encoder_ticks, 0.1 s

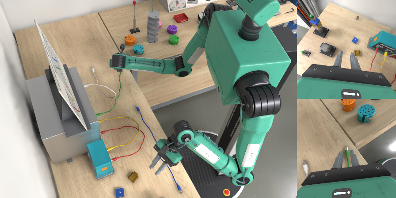R joints 13 9 -1 95 -33 -111 88, 517 -434 39, -11 -63 -77, -98 18 0, 25. L joints -3 14 -8 140 -11 -104 36, 452 310 176, 55 31 -78, 49 -87 0, 25. Torso joints 780. Base. Camera 611 824 1327, -13 -60 -79, -99 17 4
2197,2148,2039,3124,1678,789,3048,25,2013,2210,1960,3636,1918,868,2454,25,780,0,0,2048

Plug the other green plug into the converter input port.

2195,2150,2041,3121,1681,795,3049,25,2013,2210,1960,3636,1918,868,2454,25,780,0,0,2048
